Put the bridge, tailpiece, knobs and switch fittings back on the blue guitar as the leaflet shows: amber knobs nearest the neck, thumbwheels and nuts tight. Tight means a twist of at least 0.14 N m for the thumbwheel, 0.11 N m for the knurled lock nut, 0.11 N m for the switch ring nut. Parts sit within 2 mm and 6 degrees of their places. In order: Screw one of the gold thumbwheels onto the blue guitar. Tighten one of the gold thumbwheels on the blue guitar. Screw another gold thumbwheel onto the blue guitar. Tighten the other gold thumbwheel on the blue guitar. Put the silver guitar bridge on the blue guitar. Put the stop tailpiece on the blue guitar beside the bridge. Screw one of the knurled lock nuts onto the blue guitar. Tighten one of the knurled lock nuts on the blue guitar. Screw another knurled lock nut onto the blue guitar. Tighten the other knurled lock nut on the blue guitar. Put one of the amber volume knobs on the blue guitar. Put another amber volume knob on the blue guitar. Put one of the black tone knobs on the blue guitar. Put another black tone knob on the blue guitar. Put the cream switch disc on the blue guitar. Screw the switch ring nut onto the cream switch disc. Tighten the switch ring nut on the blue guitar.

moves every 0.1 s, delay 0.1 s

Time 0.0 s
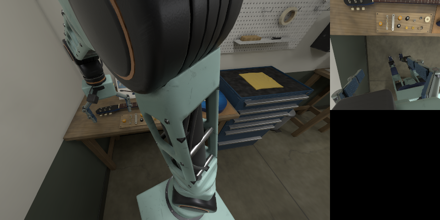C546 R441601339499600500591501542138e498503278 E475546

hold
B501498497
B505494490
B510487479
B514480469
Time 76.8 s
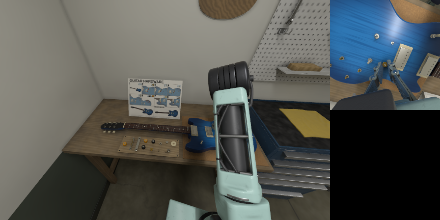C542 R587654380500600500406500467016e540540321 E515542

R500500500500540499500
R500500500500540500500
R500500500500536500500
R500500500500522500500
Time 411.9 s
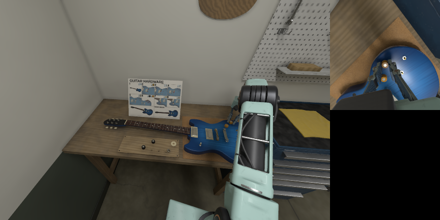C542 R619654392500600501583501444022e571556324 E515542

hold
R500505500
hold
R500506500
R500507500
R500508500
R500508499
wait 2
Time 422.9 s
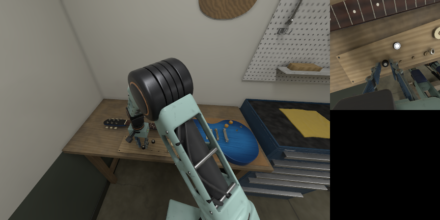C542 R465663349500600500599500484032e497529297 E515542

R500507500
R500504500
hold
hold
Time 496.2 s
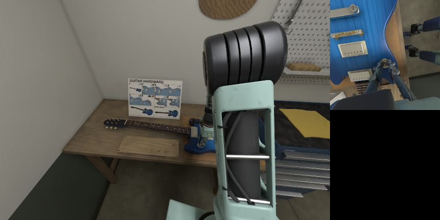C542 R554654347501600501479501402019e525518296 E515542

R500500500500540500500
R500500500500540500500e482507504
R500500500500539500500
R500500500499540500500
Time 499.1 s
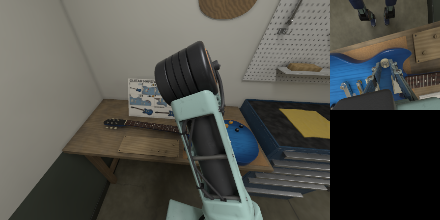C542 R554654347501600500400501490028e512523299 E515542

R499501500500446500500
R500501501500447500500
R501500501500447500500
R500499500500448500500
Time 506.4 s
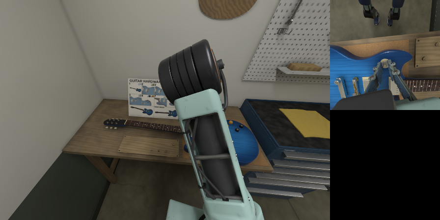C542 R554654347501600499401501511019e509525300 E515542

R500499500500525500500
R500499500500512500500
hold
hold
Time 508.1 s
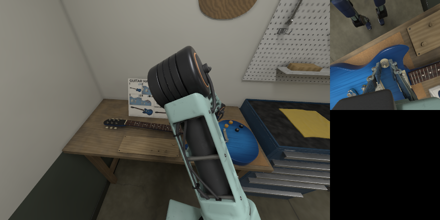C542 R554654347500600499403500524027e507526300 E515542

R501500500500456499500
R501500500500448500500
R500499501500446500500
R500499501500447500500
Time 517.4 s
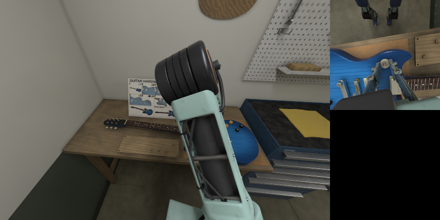C542 R554654347501600500402501481028e513523299 E515542

R500499500500446500500
R500500500500447500500
R500500500500447500500e517494498
R500500500500446500500
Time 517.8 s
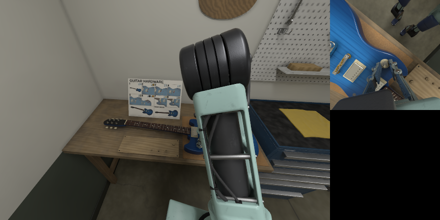C542 R554654347501600501447501415028e521519297 E515542

R500499500500448500500
R501499500500447500500
R500499500500446500500
R499500500500446500500
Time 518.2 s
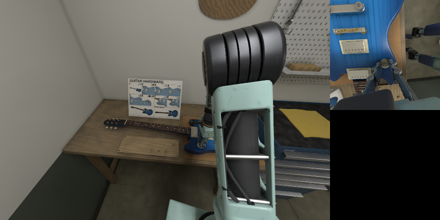C542 R554654347501600501524501403028e529516295 E515542

R500500500499446500500
R500500499499446500500
R500499500500446500500
R500500500500448500500
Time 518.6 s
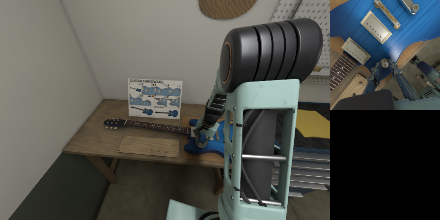C542 R553654347500600501587501451028e536515294 E515542

R500500501500448500500
R500500501500446500500
R500500500500447500500
R500500500500446500500e511500499
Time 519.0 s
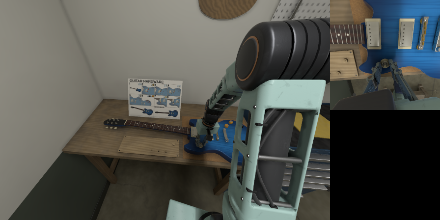C542 R554654347499600501596500529028e543515293 E515542

R500500500500447500500
R500500500500448500500
R501500500500447500500
R501500499500447500500
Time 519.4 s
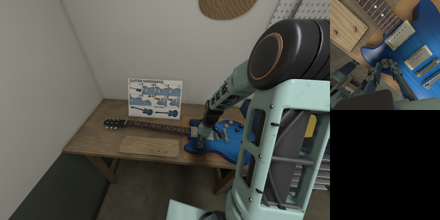C542 R554654347499600500546500589028e549515293 E515542

R500500499500446500500
R500500499500447500500
R500500500500447500500
R499500500500448500500
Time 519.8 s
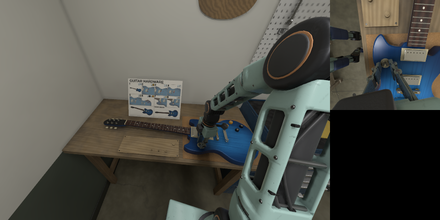C542 R554654347500600499467500594028e555515291 E515542

R500501500500461500500
R500501500500475500500
R500500500500488500500
R500500500500496500500
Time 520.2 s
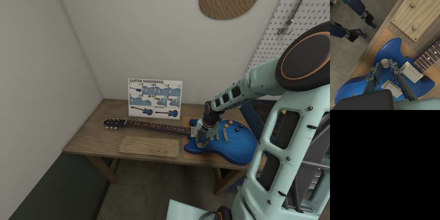C542 R554654347500600499424501565028e559516291 E515542

hold
R500500500500501500487
R500500500
R500500500500500500500
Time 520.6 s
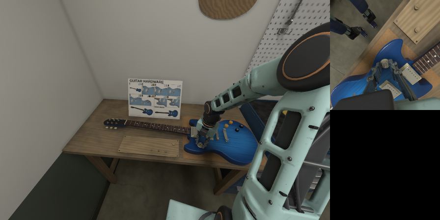C542 R554654347500600499424501564021e559516291 E515542

hold
hold
R500500500500500500494
hold
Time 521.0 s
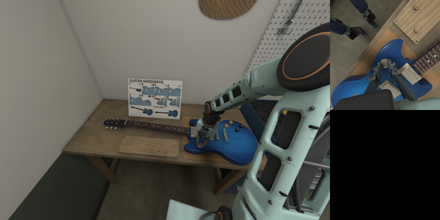C542 R554654347500600499423500564019e559516291 E515542

hold
R500500500500508500500
R500500500500517500500
R500500500500528500500
R500500500500537500500
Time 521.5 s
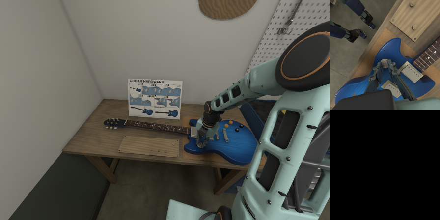C542 R554654347500600499436500577019e557516291 E515542

R500500500500541500500
R500500501500541500500
R500500501500541500500e484499502
R500500501500541500500
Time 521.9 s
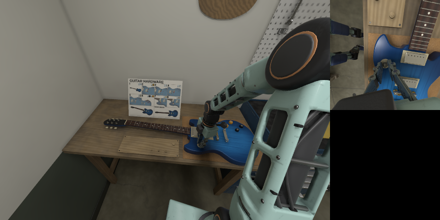C542 R554654347499600500491500600019e552515292 E515542

R500500501500542500500
R500500501500541500500
R500500501500541500500
R500500501500541500500
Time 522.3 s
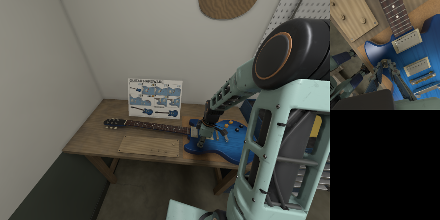C542 R554654347499600500551500586019e547515293 E515542

R500500501500542500500
R500500501500542500500
R500500501500542500500
R500500501500541500500
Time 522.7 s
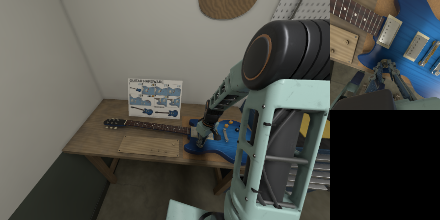C542 R554654347499600501592501539019e542515294 E515542

R500500501500541500500
R500500501500541500500
R501501501500542500500
R501501500500542500500
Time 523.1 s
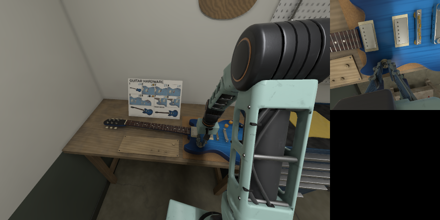C542 R554654347500600501597501477019e537515295 E515542

R501501500500541500500
R501501500500541500500
R501501500500542500500
R501501501500541500500e484503503
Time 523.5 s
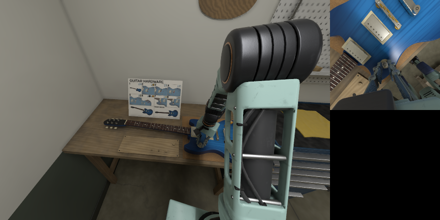C542 R554654347500600501565501424019e532516296 E515542

R501500500500541500500
R500500500500539499500
R499500500501529499500
R500500500500495500500
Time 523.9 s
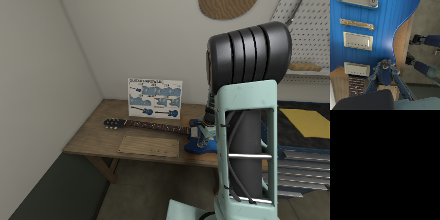C542 R554654347501600501512501401019e526518297 E515542

hold
hold
hold
hold
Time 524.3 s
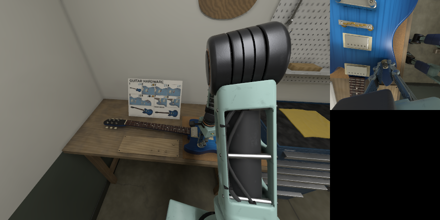C542 R554654347500600501522501402019e528517296 E515542

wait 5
R500500500500500500514
R500500500500500500507
hold
hold
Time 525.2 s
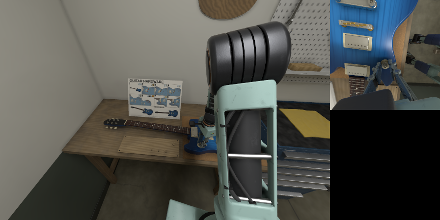C542 R554654347500600501522501402026e528517296 E515542

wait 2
R499501500
hold
R499501500
R500500500500500500485
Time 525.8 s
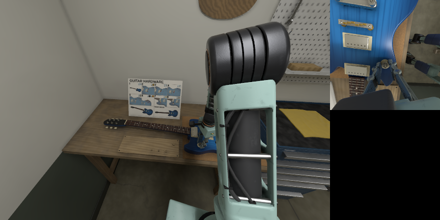C542 R554654347500600501522501402026e528517297 E515542

R500500500
hold
hold
hold
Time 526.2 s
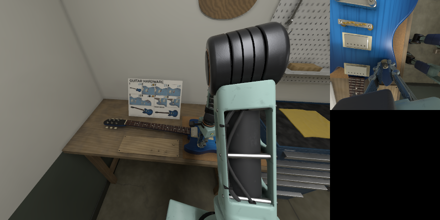C542 R554654347500600501522501402019e528517297 E515542

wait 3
R500500500500502500500
R500500500500503500500
R500500500500504500500
R500500500500504500500
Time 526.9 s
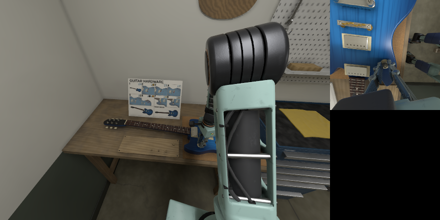C542 R554654347500600501518501402019e528517297 E515542

hold
hold
R500500500500501500500
R500500500500502500500
hold
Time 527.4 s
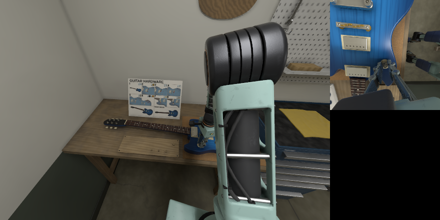C542 R554654347500600501516501401019e527518297 E515542

R500500500500502500500
hold
hold
R500500500500501500500
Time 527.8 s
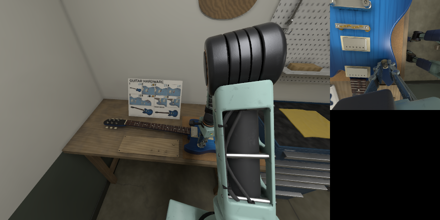C542 R554654347500600501514500401019e527518297 E515542

R500500500500502500500
hold
hold
R500500500500501500500
R500500500500502500500
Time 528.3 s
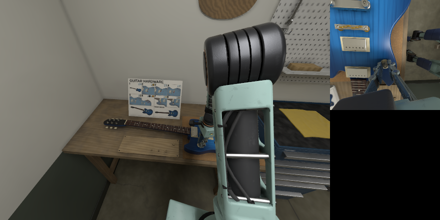C542 R554654347500600501513500401019e527518297 E515542

hold
hold
R500500500500502500500
hold
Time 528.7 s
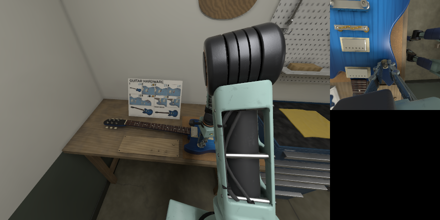C542 R554654347500600501511501401019e527518297 E515542

R500500500500502500500
R500500500500502500500
R500500500500502500500
R500500500500502500500
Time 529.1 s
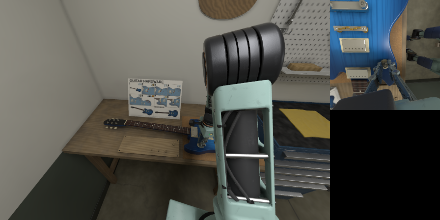C542 R554654347500600501509501400019e527518297 E515542

hold
hold
R500500500500502500500
hold
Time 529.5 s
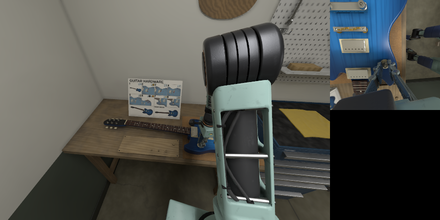C542 R554654347500600501507501400019e527518297 E515542

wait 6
R501501500500501500500
R501501500500502500500
R500501500500503500500
R500500500500503500500
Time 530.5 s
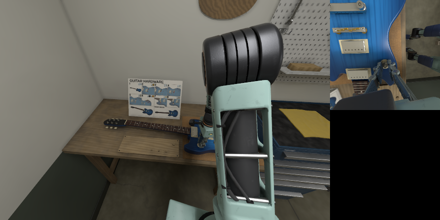C542 R554654347500600501505501400019e527518297 E515542

R500500500500503500500
R500500500500503500500
hold
R500500500500502500500
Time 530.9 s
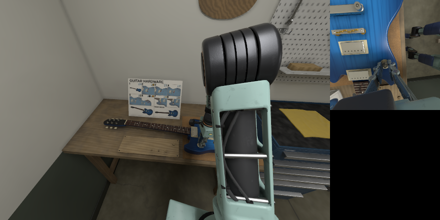C542 R554654347500600501501501400019e526518297 E515542

hold
hold
R500500500500501500500
hold
hold
R500500500500501500500
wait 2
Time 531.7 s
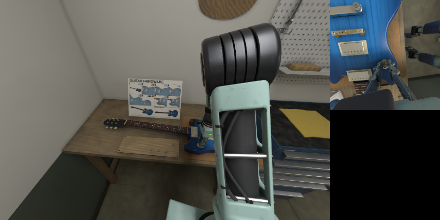C542 R554654347500600501500501400019e526518297 E515542

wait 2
R500500500500501500514
R500500500500501500513
hold
R500500500500500500500
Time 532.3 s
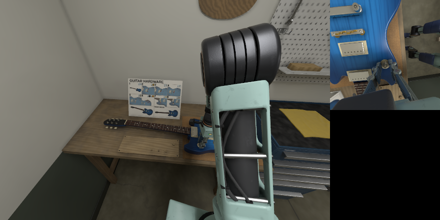C542 R554654347500600501499501400032e526518297 E515542

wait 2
R500498500
R500493500
R500487500500500500504
R500481500
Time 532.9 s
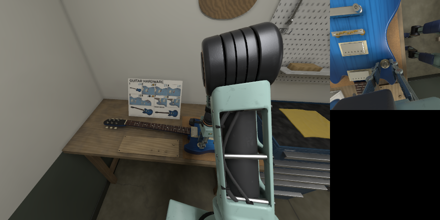C542 R554652347500600501499501400032e526517295 E515542

R500479500
R500481500
R500483501500498500507
R500483500500495500500
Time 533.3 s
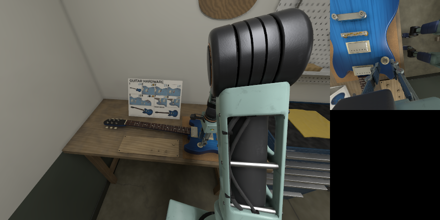C542 R554644347500600501499501400038e526513289 E515542

R502480498500492500516
R504477496500489500500
R507475494500486500524
R509476492499485500500
